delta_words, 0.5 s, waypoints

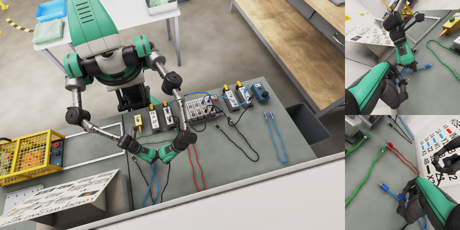R -206 946 202, -3 97 -25, 99 0 -13, 1, tips 18 35 106, 19 57 108, 7 45 62, -10 43 56, -22 42 51. L -99 841 191, 3 99 -13, 98 0 21, 2, tips 18 -34 106, 18 -58 108, 7 -45 63, -10 -43 56, -22 -42 51. Base. Camera 992, -8 89 45, 100 9 0

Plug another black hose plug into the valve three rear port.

R right 62 down 35 away 17 cw 4 close 1t501510495i502489492m500500500r500500500l500500500 L right 0 tipaway 0 close 2t501494497i501507496m500500501r500500500l500500500 B500500500
